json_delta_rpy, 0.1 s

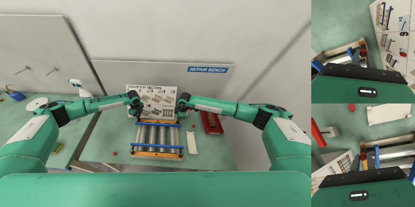R 560 -180 1003, 0 0 -100, -100 8 0, 21. L 582 129 1005, 1 -1 -100, 83 -56 1, 21. Base. Camera 136 -1 1674, 65 0 -76, -1 -100 0

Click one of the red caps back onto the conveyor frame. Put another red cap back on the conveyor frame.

{"right": {"position": {"x": -0.4, "y": 0.0, "z": 0.2}, "grip": 0.00}, "left": {"position": {"x": -0.1, "y": 0.1, "z": -0.3}, "rotation": {"roll": 0.0, "pitch": 0.0, "yaw": 0.2}, "grip": 0.00}}
